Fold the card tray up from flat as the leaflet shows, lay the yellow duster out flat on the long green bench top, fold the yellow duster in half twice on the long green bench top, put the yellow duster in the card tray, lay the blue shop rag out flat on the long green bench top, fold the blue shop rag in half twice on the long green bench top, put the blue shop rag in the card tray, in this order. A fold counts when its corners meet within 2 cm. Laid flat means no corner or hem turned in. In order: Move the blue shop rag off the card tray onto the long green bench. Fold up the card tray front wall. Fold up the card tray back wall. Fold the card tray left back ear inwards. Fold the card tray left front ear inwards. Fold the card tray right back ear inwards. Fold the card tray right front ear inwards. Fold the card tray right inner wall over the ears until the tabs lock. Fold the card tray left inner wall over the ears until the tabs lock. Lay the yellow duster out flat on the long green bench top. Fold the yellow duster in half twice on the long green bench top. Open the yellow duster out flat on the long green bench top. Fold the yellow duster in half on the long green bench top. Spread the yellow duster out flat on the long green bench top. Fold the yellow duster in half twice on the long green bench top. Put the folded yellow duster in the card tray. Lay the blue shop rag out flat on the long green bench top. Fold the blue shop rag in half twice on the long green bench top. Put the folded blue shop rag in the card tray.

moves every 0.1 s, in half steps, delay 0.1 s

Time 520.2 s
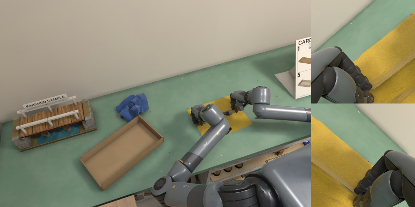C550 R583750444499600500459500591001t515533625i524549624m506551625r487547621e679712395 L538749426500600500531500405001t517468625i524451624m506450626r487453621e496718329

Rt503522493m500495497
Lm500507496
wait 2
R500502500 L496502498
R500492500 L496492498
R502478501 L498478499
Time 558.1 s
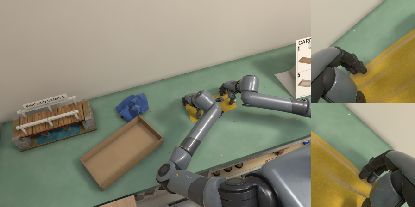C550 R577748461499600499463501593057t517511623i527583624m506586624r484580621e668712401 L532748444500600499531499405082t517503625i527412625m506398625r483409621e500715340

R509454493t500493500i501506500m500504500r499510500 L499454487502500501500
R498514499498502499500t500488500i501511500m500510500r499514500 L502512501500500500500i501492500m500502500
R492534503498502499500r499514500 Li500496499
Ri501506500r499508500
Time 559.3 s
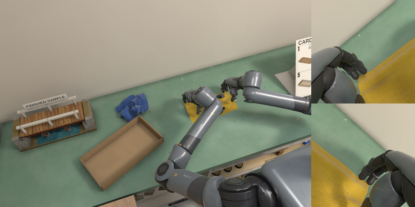C550 R578741460499600500463500593051t517513624i526579625m506581624r484582621e669710402 L532740443500600500531500405063t517494624i527415625m506414625r484413621e499714341

R520464489506498502500t500502500i500497500m500496500r500495500 L495464476504500502500t500489500i500505500m500505500r501510500
R522466488506498502500t500498500i500500501m500501500 L494466474504500502500i500503500m500505500r500505500
R522468488504498502500t500503500i500499500m500499500 L492468473504500502500t500498500m500503500r500504500
R522472488504498502500t500501500i500499500 L493474475504500502500t500502500i500501500m500501500
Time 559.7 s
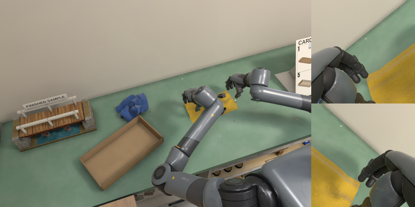C550 R582733458498600504461496592045t517515624i526577625m506577624r485576621e674708401 L530732438499600504531504405043t517483624i526424625m506423625r485423621e496713338

R519476491504498500500t500502500i500497499e523486497 L494478478504500502500t500496500i500504500m500501500e483494484
R514482493t501507499i500494499m500498500 L496482483t500500499i500501500
R508486497502500501500t500501500i500499500m500500501 L496488490502500501500t500494499i500503499m500503499
Rt500506499i500497500m500498500 Lt499500500i500498500m500501500
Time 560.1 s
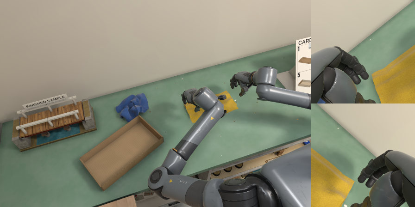C550 R586728456497600506460493591038t517520623i526573624m506576624r485576621e678706400 L529728433498600506531506405040t517482623i526426625m506424625r485425621e493712335

Rt499498500i500503500m500499500 Lt500500501
R500500500i500502500m500499500 L500500500
hold
R499502497t500503500i500496500m500496500r500495500 L500502500t500495500i500504500m500504500r500505500
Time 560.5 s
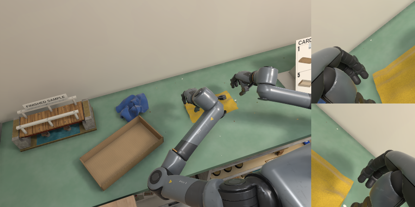C550 R586728456497600506460493592039t517519623i526574624m506575624r485576621e679706400 L529728433498600507531507405040t517482624i526425625m506425625r485425621e492712334

R496510494m500495500r501494500 L503510499t500494500i500505500m500505500
R491522490502500501500m500495500 L506522500502502501500m500505500r500505500
R486530486504500502500t500503500i500497500 L509532499504502502500t500498499i500501500m500501500
R485536485504500502500i500499500m500499500 L509536499504500502500t500493498i500503499m500502499
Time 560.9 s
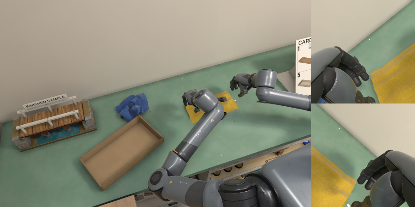C550 R584731454496600507460492591031t517522623i526570624m506570625r485570621e679707399 L530731433498600507530508405030t517476624i526429625m506430625r485430621e493713333

R483538484504500502500t500499500 L509538499504500502500t500499500i500501500m500501500
R485538485504500502500t500501500m500499500 L509540499504502502500t500494499i500503500m500502500
R486540486t501506499i500497499m500497499 L507538499504502502500t501491498i500505499m500503499
R489540489502500501500t500499500i500501500m500499500 L507538499t500502500i500501500m500501500
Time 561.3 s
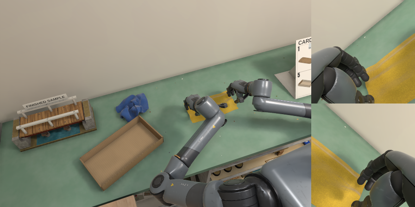C550 R581739451496599510460489591029t517523623i526569624m506569624r485570621e677711397 L532739433496599510529511405024t517472623i525432624m506431624r485431621e494716331

R492536492t500504500i500498500m500499500 L504534500503500499500m500499500
R495532496t500498501i500502501m500502501 L502530501
R499526497t500502500i500500501m500501500 L500524500
R501518498t500498500m500501500 L498516499
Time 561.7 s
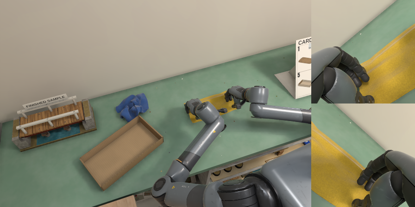C550 R579747450495599511460488591026t517526623i526569624m506568625r485570621e676715395 L532746433497599511529512405026t517474623i525432624m506431624r485431621e495719328

Rt500499500 Li500499500
hold
hold
R500502500 L500500500
R500506500 L500504500
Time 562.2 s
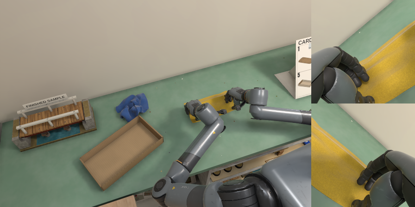C550 R580748450495599511460488591027t517525623i526569625m506569624r485570621e677715394 L532747433497599511529512405027t517475623i526431624m506431624r485431621e496719328

R500508500 L500508500
R500508500 L500508500
R500506500 L501508498
hold
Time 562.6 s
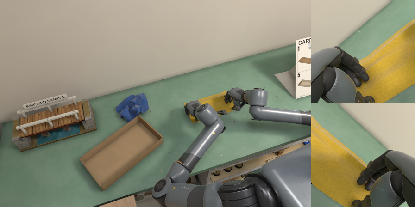C550 R579749450495599511460488591027t517525623i526569625m506569624r485570621e676716394 L532749433497599512529512405027t517475623i526431624m506431624r485431621e496720327

R501506498500500500500 L500504500
R503504497 L502504496
R505504493t500499501 L504504491
R506504492t500498501 L506504485t500501501
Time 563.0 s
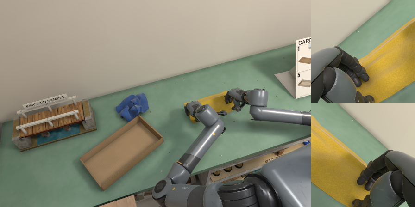C550 R580749449495599511460488591026t517526623i526569625m506569624r485570621e677716393 L532749433497599512529512405026t517473623i526431624m506431624r485431621e496720327

R506504490t500497501 L508504482t500503501
R507504488t500496501 L507504479
R507504488 L506504481t500504501
R506504490t500495501 L505506483t500505501
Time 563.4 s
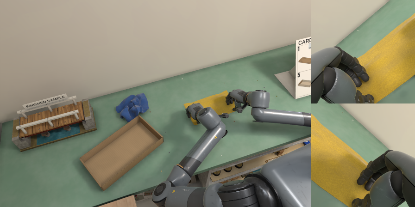C550 R581749447495599511460488591026t517527624i526569625m506569624r485570621e678716392 L534749429497599512529512405025t517472623i526431624m506431624r485431621e496721325

R506504492 L504506484
R506504492 L506506485t499506501
R505504493t499495500 L505506489
Lt499507501
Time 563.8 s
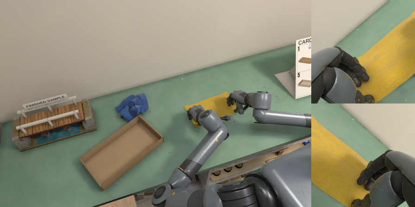C550 R582749445495599511461488591027t517525624i526569625m506569624r485570621e679716391 L535749426497599512529512405025t517473623i526431624m506431624r485431621e495721322

hold
Lt499507501
Lt499507501
R500504500498500499500t500503500i500496499m500496500r500496500 L501506498497500501500t500500501i500503500m500504500r500504500
R500506500494500498500i500497499m500499500r501493500 L501506498494500500500t500498500i500501500m500501500r500505500
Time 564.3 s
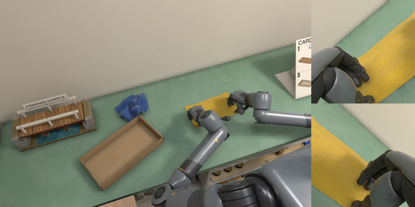C550 R582749445495599511461488591029t517523623i526569625m506569624r485570621e680716391 L535749426497599512529512405026t517474623i526431624m506431624r485431621e495721322

R499506502493500497500t500501500i500498500r500498500 L500508500492500499500t500492498i500504499m500501499r500505500
R498506504491500496500t500501500m500499500r500498500 L499508502491500496500t501487496i499507498m500503499r500504500
R498506504491500496500t501506499i500497500m500498500r500497500 L497506503491500496500t501486496i499508498m500504499
R499506502491500496500t500503500i500499500r500500499 L498504504490500498500
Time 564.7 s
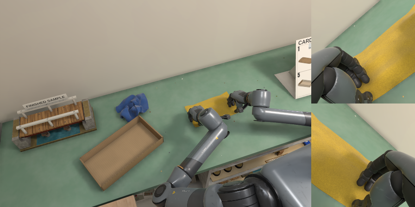C550 R582750445497600505460494592024t516525623i525566625m506567625r486565621e678716392 L535750425499600505529505405012t517464621i525437623m506434623r486437621e496721324

R500506500492500494500t501505499i500497499r500496500 L499504502490500498500m500502500r500502500
Rt501509498i500494498m500497499r500496500 Lt499513504i500494502m500498502r500497500
R500506500t501512497i499492498m500496499 L500506500i501493503
L500506500i501492503
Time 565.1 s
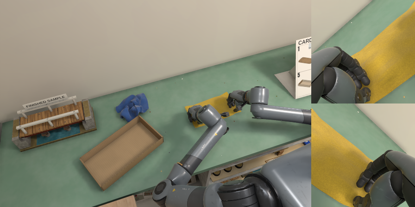C550 R582750445500600500460499592013t517533622i525561623m506564624r486561621e677715394 L535750425500600501529501404009t517464622i525440623m506437623r486437621e496721326

Rt499493502i500506502m500503501r500505500 Li501492502m500496502
Ri501509502 Lt500506501
R499502502i501510503m500505502 L499502502i501493502
Rt500495501i501508501
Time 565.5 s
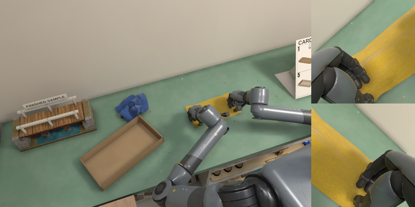C550 R582750445500600501460499592015t517532623i525563624m506564624r486564621e677715394 L535750425500600501529501404020t517471623i525435624m506435624r486435621e496720326

Rt500496501i501506501m500503501 L499504502500500500500m500498501
Rt500499501m500502501 L499504502t500499500
Rt500499500 Li500498500
Rt500499500 Li500499500
Lt500499500m500501500
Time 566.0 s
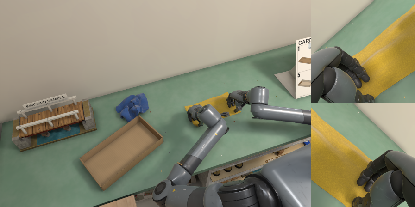C550 R582750445500600501460499592021t517529623i525567625m506566625r486565621e677715394 L535749425500600501529501404023t517472624i525432625m506433625r486435621e496720326

Ri500501501 Li500500499
L500506500500500500500i500501500
hold
R501508503i500501500m500501500 L500508500500500500500i500501500
Ri500501500 Li500501500
Ri500501500 Li500501500
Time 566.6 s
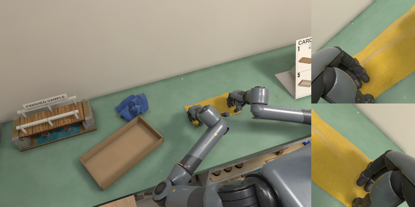C550 R582750445499600501460499592021t517528623i525567625m506566625r486565621e677715394 L535749425499600502529502404021t517472624i525433625m506434625r486435621e496721326

Ri500499500m500500501 Li500501500
Lm500500499
Li500502499
R500508500t500505500i499494500m500495500r501494500 Lt500495500i499507500m500505500r501506500
Rm500494500 Li499506500m500504500
Ri499494500m500494500r501494500 Lt500495500m500504500r501506500
Rt500505500i499493500m500494500r501494500 Lt500495500i499507500m500505500r501506499
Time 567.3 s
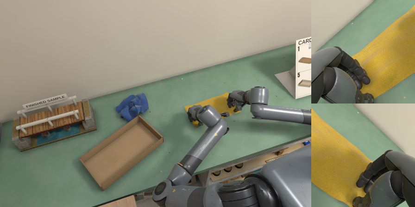C550 R582750445499600501460499592014t517531624i525562625m506562625r486561621e677715394 L535749425500600502529502404015t517469624i525439625m506438625r486439621e496721326

Ri499493500m500494500r501494500 Lt500495500r501506500
Rt500505500i499493499m500494500r501494499 Lt500494499i499507499m500505500r501506500
Rt500505500i499492499m500494500r501494499 Lt500494500i499508499m500505500r500505500
Rt500505500i499493499m500494500r501494500 Lt500494500i500504499m500505500r501506500
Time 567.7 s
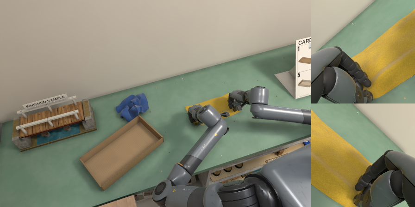C550 R582750445499600501460499592003t517535624i524555625m506554625r487554621e677715394 L535749426500600502529502404006t517465624i524444626m506443625r487446621e496721326

Rt500506500i499494499m500494500 Lt500493500i500503499m500505500r500505500
Rt500506500 Lt500497499m500506500
Rt500507499 Li500498500m500506500
Ri500497499m500498499 Lt501492498i500504499m500502499
